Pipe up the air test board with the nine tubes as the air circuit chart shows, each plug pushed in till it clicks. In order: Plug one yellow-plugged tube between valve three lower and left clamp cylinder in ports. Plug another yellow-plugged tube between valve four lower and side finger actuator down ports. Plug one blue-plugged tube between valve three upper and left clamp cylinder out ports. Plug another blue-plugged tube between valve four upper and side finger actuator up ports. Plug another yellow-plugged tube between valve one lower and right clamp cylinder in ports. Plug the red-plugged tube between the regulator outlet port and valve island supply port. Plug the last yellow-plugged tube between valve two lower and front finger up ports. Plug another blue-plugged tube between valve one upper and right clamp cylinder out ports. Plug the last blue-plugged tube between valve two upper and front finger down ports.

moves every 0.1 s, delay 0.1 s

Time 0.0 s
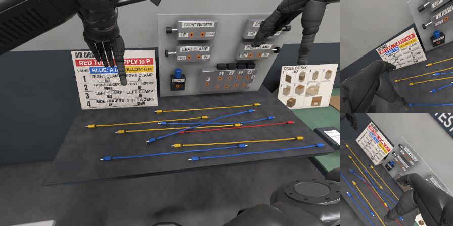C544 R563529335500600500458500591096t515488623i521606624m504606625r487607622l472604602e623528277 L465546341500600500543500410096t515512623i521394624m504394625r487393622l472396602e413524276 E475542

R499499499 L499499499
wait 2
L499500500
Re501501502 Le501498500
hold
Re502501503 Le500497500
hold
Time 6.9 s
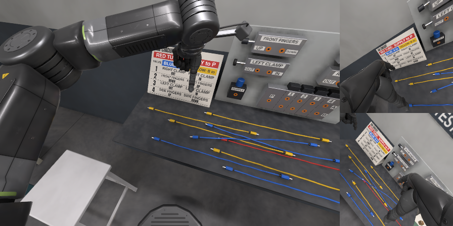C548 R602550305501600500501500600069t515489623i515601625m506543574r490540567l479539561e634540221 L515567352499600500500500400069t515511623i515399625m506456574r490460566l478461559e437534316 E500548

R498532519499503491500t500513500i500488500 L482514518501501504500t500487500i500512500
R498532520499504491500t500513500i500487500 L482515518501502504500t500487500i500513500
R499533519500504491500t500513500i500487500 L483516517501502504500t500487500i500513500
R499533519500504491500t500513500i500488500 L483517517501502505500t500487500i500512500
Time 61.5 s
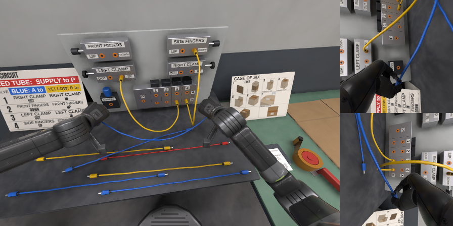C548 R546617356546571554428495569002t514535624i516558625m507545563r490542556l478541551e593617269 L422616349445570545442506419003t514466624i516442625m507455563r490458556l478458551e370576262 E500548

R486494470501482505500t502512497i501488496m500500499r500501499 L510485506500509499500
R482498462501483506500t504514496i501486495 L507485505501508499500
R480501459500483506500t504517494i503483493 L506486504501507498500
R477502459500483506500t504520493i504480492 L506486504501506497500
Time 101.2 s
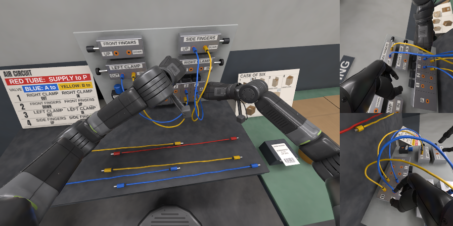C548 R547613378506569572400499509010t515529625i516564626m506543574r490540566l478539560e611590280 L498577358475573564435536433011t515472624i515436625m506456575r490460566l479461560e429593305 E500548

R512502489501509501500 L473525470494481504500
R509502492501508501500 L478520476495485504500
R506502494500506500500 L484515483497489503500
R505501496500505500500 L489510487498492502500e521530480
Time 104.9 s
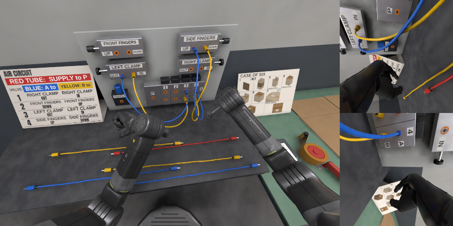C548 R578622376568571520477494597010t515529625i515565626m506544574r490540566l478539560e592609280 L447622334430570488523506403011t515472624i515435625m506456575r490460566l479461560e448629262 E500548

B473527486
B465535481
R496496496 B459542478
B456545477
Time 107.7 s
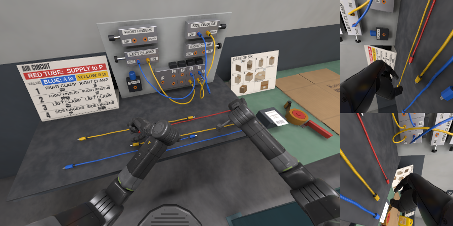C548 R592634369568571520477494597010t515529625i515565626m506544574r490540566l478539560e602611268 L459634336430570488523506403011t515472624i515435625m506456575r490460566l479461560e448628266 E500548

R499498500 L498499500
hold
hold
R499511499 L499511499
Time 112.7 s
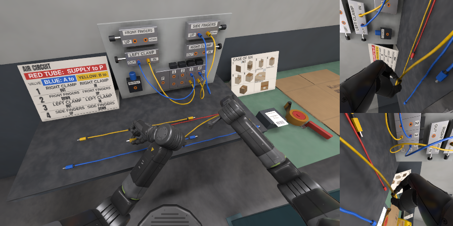C548 R579628370568570522475494597003t514533625i516558626m507545563r490543556l478542551e595613275 L462626328431571488523506403003t514466624i516441626m506455562r490457556l478458551e454630262 E500548

R500503506 B549490513
B554488514
B555488515
B550489513
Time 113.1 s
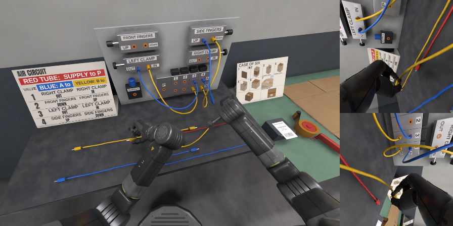C548 R579629370568570521475495597003t514533625i516558626m507545563r490543556l478542551e594613274 L462626328431571488523505403003t513466624i516441626m506455562r490457556l478458551e454629261 E500548

Rt501513496i502487495 B541491511
B528494508
B515497504
B505494502
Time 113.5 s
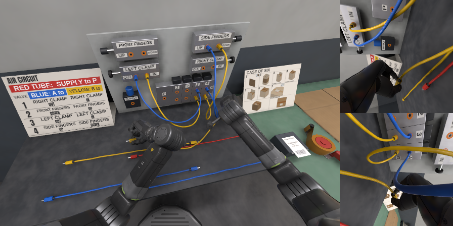C549 R578629368568570521475495597003t513533624i516558626m507545563r490543556l478542551e594613271 L462626326431571487523505403003t513466624i516441626m506455562r490457556l478458551e453629258 E500548

B502484504
B504470509
B508459513
B510452515
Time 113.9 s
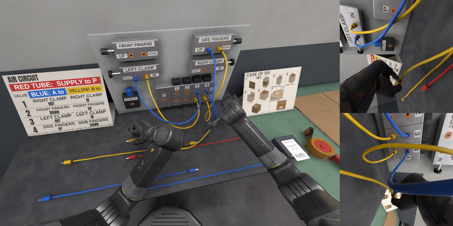C548 R580627370568570522475494597003t513533624i516558626m507545563r490543556l478542551e598613274 L463626327431571488523506403003t513466624i516441626m506455562r490457556l478458551e456630262 E500548

B510450515
B509454513
B507464511
B504477507
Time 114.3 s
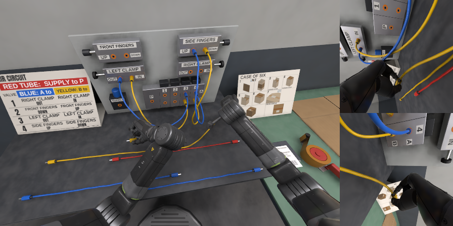C548 R578629369568571521475495597003t513533624i516558626m507545563r490543556l478542551e593613273 L462626327430570487523505403003t513466624i516441626m506455562r490457556l478458551e452629260 E500548

B502491503
hold
hold
hold
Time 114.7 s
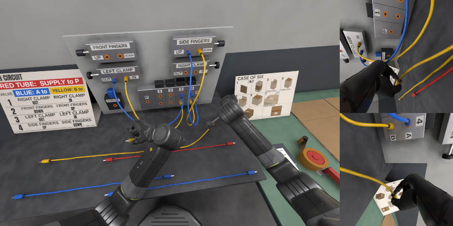C548 R577628369568570521475495597003t513533624i516558626m507545563r490543556l478542551e593613274 L461626327431571488523505403003t513466624i516441626m506455562r490457556l478458551e452630260 E500548

hold
hold
hold
hold
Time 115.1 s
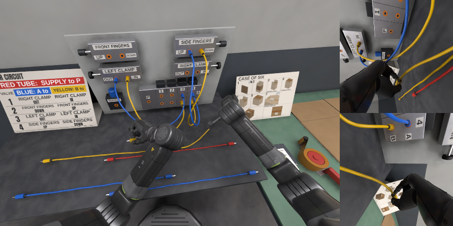C548 R579629369568570521475495597003t513533624i516558626m507545563r490543556l478542551e594613273 L462626327430571488523505403003t513466624i516441626m506455562r490457556l478458551e454629261 E500548

hold
hold
hold
hold
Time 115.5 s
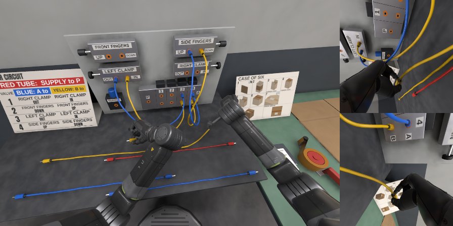C548 R579629369568570521475495597003t513533624i516558626m507545563r490543556l478542551e595613273 L462626327431571488523505403003t513466624i516441626m506455562r490457556l478458551e454629261 E500548

R500499499 Lt501488496i502513495
hold
hold
hold
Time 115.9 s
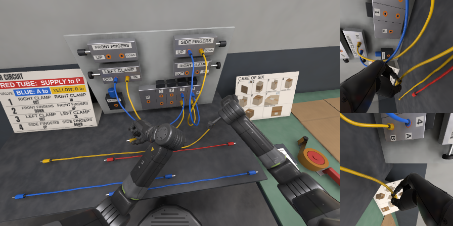C548 R579629369568570521475495597003t513533624i516558626m507545563r490543556l478542551e595613273 L462626327430571488523505403003t513466624i516442625m506455562r490457556l478458551e454629261 E500548

hold
hold
hold
Lt504487496
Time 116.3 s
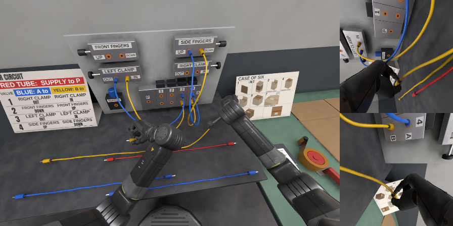C548 R579629369568570521475495597003t513533624i516558625m507545563r490543556l478542551e595613273 L462626327430571488523505403003t512467624i516442625m506455562r490457556l478458551e454629261 E500548

hold
hold
hold
Rt504513496i502488496
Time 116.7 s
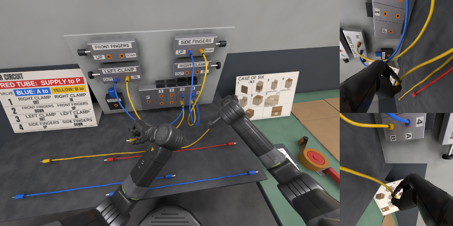C548 R579629369568570521475495597003t513533624i516558625m507545563r490543556l478542551e595613273 L462626327431571488523505403003t513467624i516442625m506455562r490457556l478458551e454629261 E500548

hold
R498497500500499501500 L501498499500502500500
R495490499502493503500 L508492499500509500500e496500503
R492483498503487506500 L515486498499516500500e492499506
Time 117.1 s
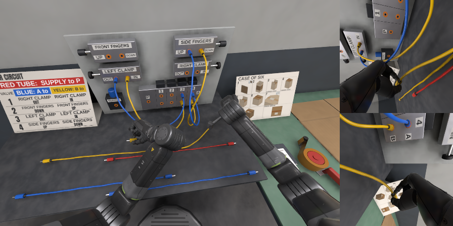C548 R578628370567571522474494596003t514533624i516558626m507545563r490543556l478542551e595613273 L463626327430571489521505402003t513467624i516442625m506455562r490457556l478458551e454629261 E500548

R490479497504484507500 L519483497499519500500e490498509
R489478498504483508500 L519484497499520499500e490497510
R488479498504483507500t502513496 L519485499499520499500e491497510
R488479498504483508500t502516495i503485495 L518485500499520500500
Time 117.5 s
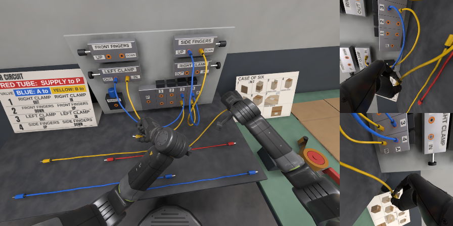C548 R574620370553575540454486588003t514533624i516558626m507545563r490543556l478542551e602610269 L471619327430571507494504400003t513467624i516442625m506455562r490457556l478458551e450629264 E500548

R489480498504484508500t502513496i502488496 L517487500499520500500
R489480499504484508500t502514495i502486495 L516488501499520499500
R488480499504484507500t503517494i502484493 L516488502499520499500
R488480499504483507500t503514495i502486495 L516489503499520500500
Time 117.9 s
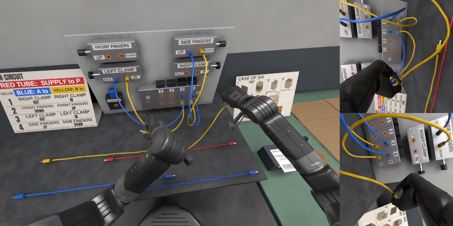C548 R569613370534577554437475574003t513534624i516558626m507545563r490543556l478542551e610605266 L478614328435571526466503406003t513467624i516442625m506455562r490457556l478458551e448628266 E500548

R488481499504483508500t503517494i503484494 L515491504499519500500t503484495i502514495
R487481500504483508500t503520493i503482493 L514492506499519499500t503481494i503517494e488496512
R486482500503484508500t504522492i504479491 L513494507499520499500t504478492i504519492e485495513
R486482500504483508500t505524490i504476489 L511495509499520499500t504476491i504522491
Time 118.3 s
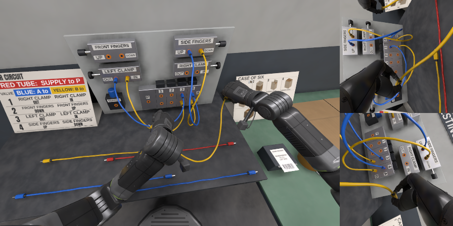C548 R563605370512576564425465556003t513534624i516558626m507545563r490543556l478542551e616597264 L485611331444572542442502419003t513466624i516442626m506455562r490457556l478458551e446627269 E500548

R485483500504483508500t505527489i505474488 L510498511499520499500t505474489i504524488
R485483500504484507500t506527489 L510500513499520499500t506474489i501526487
R483484501503484507500 L509503515499520499500e473491514
R482484501503484508500 L507506518499520499500i505525488e463485520
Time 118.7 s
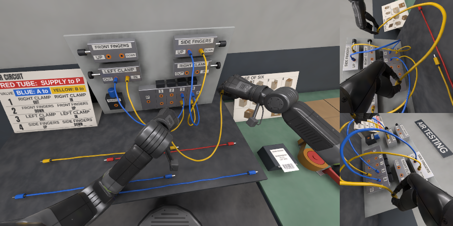C548 R556598370489572568419454536002t513534624i516557625m507545563r490543556l478542551e620590265 L491610336458573555421501439002t511465624i516442625m506455562r490457556l478458551e440625272 E500548

R479484501504483508500 L504512522499520499500e463485515
R478485501504483508500 L502518526499520499500
R476487501504484507500 L499523531499519499500
R476488501503486507500 L497527534499517500500
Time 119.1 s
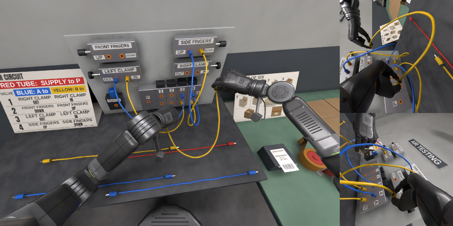C548 R548592371465566566419444514002t513534624i517557625m507545563r490543556l478542551e617592270 L494616346475574563407500463002t512465624i516442625m506455562r490457556l478458551e426620278 E500548

R476490502503487506500 L494530536500515500500
R478492504503489505500t506523491i503478490 L492529537500513499500t508474489
R481495508502492503500t506520493i503481492 L491526536500510499500
R484497511501495502500t505518494i501483493 L492520533500507499500
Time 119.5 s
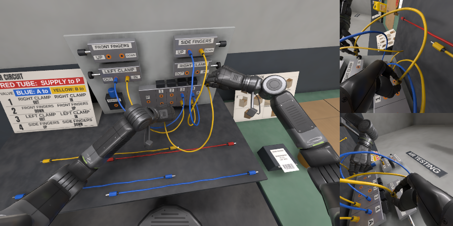C548 R538589372449560562422437498002t513534624i519557626m507545563r490543556l478542551e609597277 L493628361488574566402500482002t512465624i516442625m506455562r490457556l478458551e418616280 E500548

R488498515501497501500t505512496i498488495 L493514529
R492498517t506514496i500487495 L494508526500502500500
R495498520t505513496i502488496 L495503523
R496499519500500500500 L495500520t503481493i503518493
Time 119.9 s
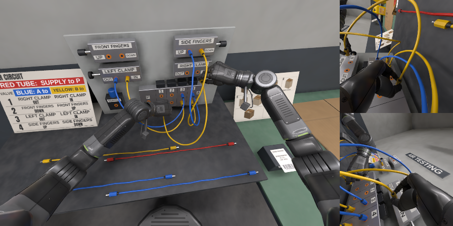C548 R534588379446559560423436494003t514533624i516558625m507545563r490543556l478542551e602598284 L490634373491574566401500487002t515466624i516442625m506455562r490457556l478458551e418612285 E500548

R497499512 L497499512t503488496i502511496
Lt502488496
hold
L500498498i502512496
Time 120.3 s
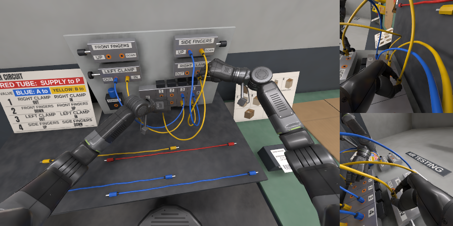C548 R533588383446559560423436494003t515534624i516558626m507545563r490543556l478542551e598597288 L490634377492574566401500488003t515466624i516442626m506455562r490457556l478458551e419610288 E500548

hold
hold
R499499500
R500499500t501513496 L500499500
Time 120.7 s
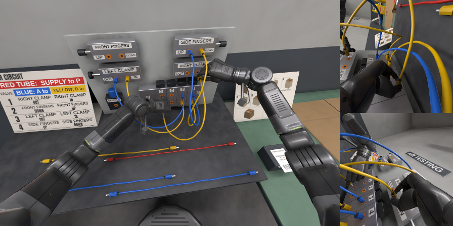C548 R533589383446559560423436494003t515534624i516558626m507545563r490543556l478542551e598597288 L490634378492574566401500488003t515466624i516441626m506455562r490457556l478458551e419610288 E500548

hold
hold
hold
hold
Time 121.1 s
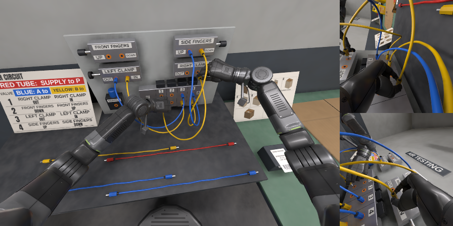C548 R534589384446559560423436494003t514534624i516558626m507545563r490543556l478542551e598597288 L490634378492574566401500488003t515466624i516441626m506455562r490457556l478458551e419610288 E500548

Lt500488496i502513495
hold
hold
hold
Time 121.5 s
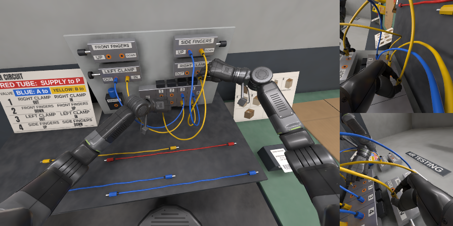C548 R534589384446559560423436494003t514534624i516558626m507545563r490543556l478542551e598597288 L490634378492574566401500488003t514466624i516442625m506455562r490457556l478458551e419610288 E500548

hold
hold
hold
hold
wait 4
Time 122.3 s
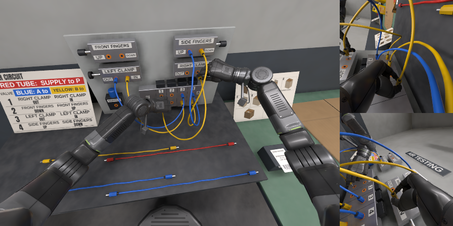C548 R534589384446559560423436494003t514534624i516558626m507545563r490543556l478542551e598597288 L490634378492574566401500488003t514466624i516442625m506455562r490457556l478458551e419610288 E500548

hold
hold
hold
hold
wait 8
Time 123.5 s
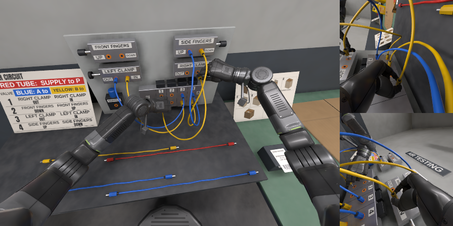C548 R534589384446559560423436494003t514534624i516558626m507545563r490543556l478542551e598597288 L490634378492574566401500488003t514466624i516442625m506455562r490457556l478458551e419610288 E500548

hold
hold
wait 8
Lt500487496i502512496
hold
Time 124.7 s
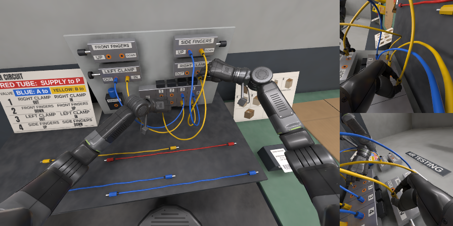C548 R534589384446559560423436494003t514534624i516558626m507545563r490543556l478542551e598597288 L490634378492574566401500488003t514466624i516442625m506455562r490457556l478458551e419610288 E500548

hold
hold
hold
hold
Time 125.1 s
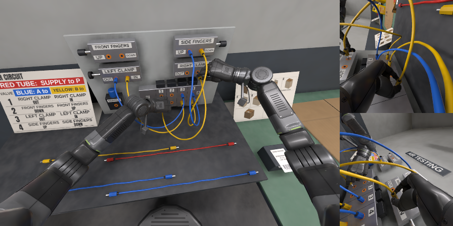C548 R534589384446559560423436494003t513534624i516558626m507545563r490543556l478542551e598597288 L490634378492574566401500488003t513466624i516442625m506455562r490457556l478458551e419610288 E500548

hold
hold
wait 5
Lt503487497
hold
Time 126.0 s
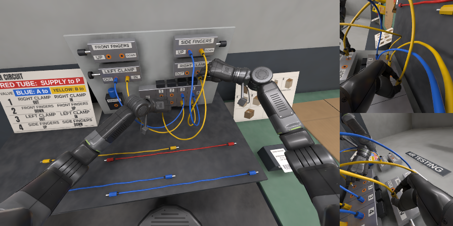C548 R534589384446559560423436494003t513534624i516558626m507545563r490543556l478542551e598597288 L490634378492574566401500488003t513466624i516442625m506455562r490457556l478458551e419610288 E500548

hold
hold
hold
hold
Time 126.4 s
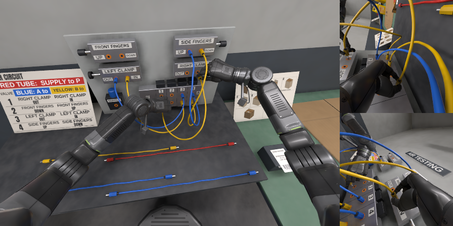C548 R534589384446559560423436494003t513534624i516558626m507545563r490543556l478542551e598597288 L490634378492574566401500488003t513466624i516442626m506455562r490457556l478458551e419610288 E500548

hold
Rt502512497i502486495
R499498500499501500500 L500498500501499500500
R498497503496502500500 L501498503502496500500
R497497505496503499500 L501498506502495500500
R497498505 L500499507
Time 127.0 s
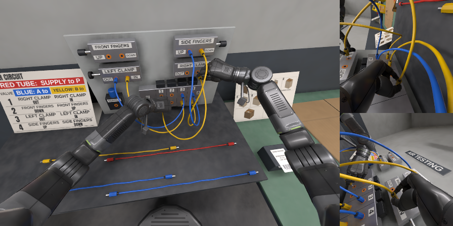C548 R534588384447560559423436496003t513533624i516557626m507545563r490543556l478542551e598596289 L490633378490574567401500485003t513466624i516442626m506455562r490457556l478458551e420610288 E500548

R498499505501501500500 L498499506501499500500
R498499505503502501500 L498499505502500500500
R498500504504503501500 L498499504504500500500
R499500504505504500500t503515495 L497499505504500501500t502484495i502515495
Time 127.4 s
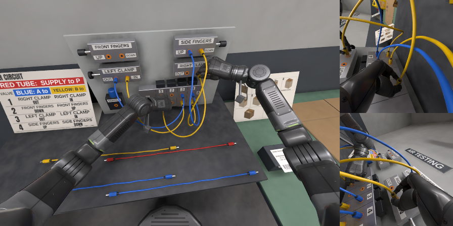C548 R533588387448561561423436499003t513533625i516557625m507545563r490543556l478542551e597596290 L490633381488572568402500483003t514466625i517442625m506455562r490457556l478458551e421610289 E500548

R499500504504503500500t503518494i503484494 L497500506503500501500t501482493i502517493
R499500504t503520493i503482493 Lt502479492i503520492
R499500504501501500500t503523492i504479491 Lt501476490i503522490
Rt503525490i504477489 L496500505501500500500t502473489i504524489
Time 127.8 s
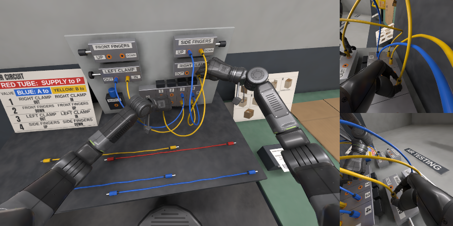C548 R533588389450557565423436498003t514533624i516557625m507545563r490543556l478542551e596597290 L490633383488570571401500483003t515466624i517443625m506455562r490457556l478458551e421610290 E500548

Rt504527489i505474488 Lt502473488i501525488
hold
Ri504475488 Lt503474489
hold
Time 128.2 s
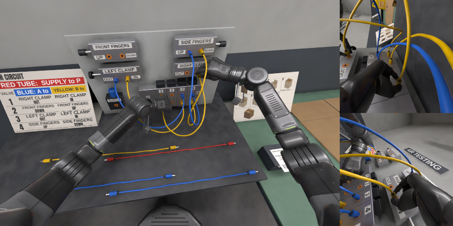C548 R533588389451557566423436498002t514534624i517557625m507545563r490543556l478542551e596597290 L490633382488570571401501483002t514466624i517443625m506455562r490457556l478458551e421611289 E500548

hold
L497499501
L498499496
L499499492
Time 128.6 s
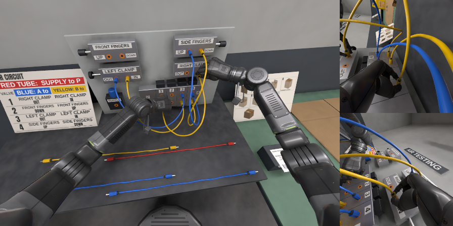C548 R533588389451557566423436498002t514534624i517557625m507545563r490543556l478542551e596597290 L490633382488569571401500483002t513466624i517442625m506455562r490457556l478458551e421611289 E500548

L501500490t505477491i503522490
L500499493t504484495i501514495
Lt504488496i501511496
L499499499
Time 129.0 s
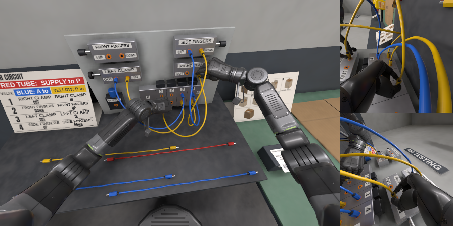C548 R533589388451557566423436498002t514534624i517557625m507545563r490543556l478542551e596597290 L490633379488569571401500483002t513466624i516442625m506455562r490457556l478458551e420612287 E500548

Lt503487496
hold
hold
hold
